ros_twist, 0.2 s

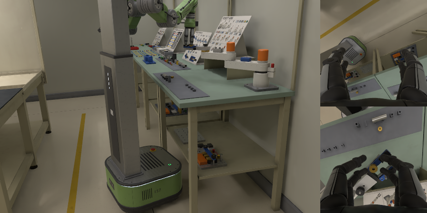R 377 -14 1026, -7 4 -100, 48 88 0, 31, tips 18 -24 146, 18 23 147, -18 24 146, -18 -23 146. L 22 539 992, 0 0 -100, 69 73 0, 126, tips 18 74 147, 18 -74 147, -18 -74 147, -18 74 147. Base. Camera -643 -1604 1196, 42 85 -30, 89 -46 -4

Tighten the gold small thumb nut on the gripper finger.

right_twist: {linear: {x: -0.006, y: -0.035, z: 0.005}, angular: {x: 0.00, y: 0.00, z: 1.84}}
right_gripper: {position: 0.031}
right_thumb: {thumb_x: 0.000, thumb_y: 0.000, thumb_z: 0.000}
right_index: {index_x: 0.000, index_y: 0.000, index_z: 0.000}
right_middle: {middle_x: 0.000, middle_y: 0.000, middle_z: 0.000}
right_ring: {ring_x: 0.000, ring_y: -0.001, ring_z: 0.005}
left_twist: {linear: {x: 0.000, y: 0.000, z: 0.000}, angular: {x: 0.00, y: 0.00, z: 0.00}}
left_gripper: {position: 0.126}
left_thumb: {thumb_x: 0.000, thumb_y: 0.000, thumb_z: 0.000}
left_index: {index_x: 0.000, index_y: 0.000, index_z: 0.000}
left_middle: {middle_x: 0.000, middle_y: 0.000, middle_z: 0.000}
left_ring: {ring_x: 0.000, ring_y: 0.000, ring_z: 0.000}
cmd_vel: {linear: {x: 0.000, y: 0.000}, angular: {z: 0.00}}
